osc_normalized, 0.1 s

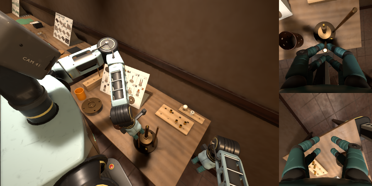R 480 -328 190, 0 0 -100, -96 29 0, 28, tips 18 -22 131, 19 22 131, -19 22 131, -19 -22 131. L 310 -39 259, 31 1 -95, 5 -100 0, 3, tips 19 9 131, 19 -10 131, -19 -5 130, -19 6 130. Base. Camera 132 -285 857, 42 55 -72, 81 -59 2

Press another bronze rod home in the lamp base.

[0.000, 0.000, 0.000, 0.000, 0.000, 0.000, 0.51, 0.000, 0.000, 0.000, 0.000, 0.000, 0.000, 0.000, 0.000, 0.000, 0.000, 0.000, 0.000, 0.004, -0.003, -0.015, 0.007, -0.001, 0.000, 1.00, 0.000, 0.000, 0.000, 0.000, 0.000, 0.000, 0.000, 0.000, 0.000, 0.000, 0.000, 0.000, 0.000, 0.000, 0.000]
